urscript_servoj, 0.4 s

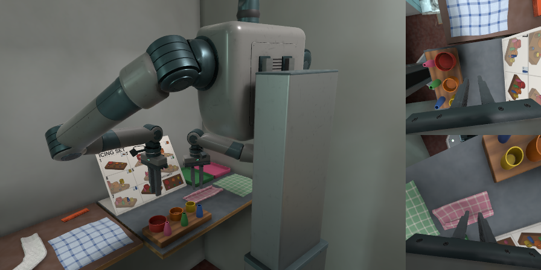R joints 17 13 -33 98 20 -105 58, 500 -134 58, 0 -1 -100, 38 92 0, 26. L joints 54 32 -88 112 55 -86 -2, 460 117 128, 0 0 -100, 99 12 0, 26. Torso joints 942. Base. Camera -494 591 658, 76 -59 -26, -61 -79 -2
servoj([0.2914, 0.2221, -0.5773, 1.7169, 0.3429, -1.8315, 1.0067]) # right
rq_move(202) # right
servoj([0.9406, 0.5663, -1.5409, 1.9635, 0.9568, -1.4935, -0.0368]) # left
rq_move(203) # left
set_torso([0.942])
set_base([0.000, 0.000, 0.0000])

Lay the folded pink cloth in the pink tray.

servoj([0.3318, 0.2187, -0.7125, 1.7173, 0.3837, -1.8143, 0.7964]) # right
servoj([0.9407, 0.5655, -1.5411, 1.9625, 0.9572, -1.4941, -0.0367]) # left
set_base([0.000, 0.000, 0.0002])
